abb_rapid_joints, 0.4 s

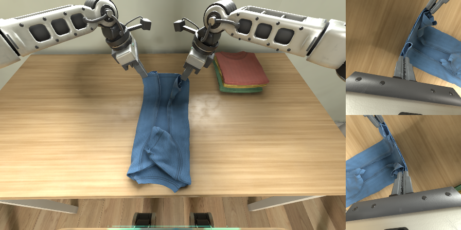R joints 81 25 -88 78 -91 68 -21, 538 -42 915, 11 33 -94, 95 -31 1, 3. L joints 81 30 -86 73 -85 71 -39, 552 102 914, 7 -34 -94, -98 -18 0, 3. Torso joints 416. Base. Head 0 54. Camera 113 0 1279, 58 0 -81, 0 -100 0
T_ROB_R: MoveAbsJ [81.3,24.6,-87.7,77.5,-90.7,67.6,-20.6], vmax, fine, tool0;
T_ROB_R: g_MoveTo 2.5;
T_ROB_L: MoveAbsJ [80.9,30.1,-86.4,73.1,-84.8,70.6,-39.1], vmax, fine, tool0;
T_ROB_L: g_MoveTo 2.5;
Set_torso [416.2];
Set_base [0.0,0.0,0.0];
Set_head [0.0,54.4];

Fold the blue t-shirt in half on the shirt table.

T_ROB_R: MoveAbsJ [84.6,30.1,-86.3,92.3,-89.7,71.4,-15.0], vmax, fine, tool0;
T_ROB_R: g_MoveTo 1.0;
T_ROB_L: MoveAbsJ [83.8,37.4,-85.0,88.4,-83.3,74.4,-35.4], vmax, fine, tool0;
T_ROB_L: g_MoveTo 0.9;
Set_base [-0.1,0.0,0.0];
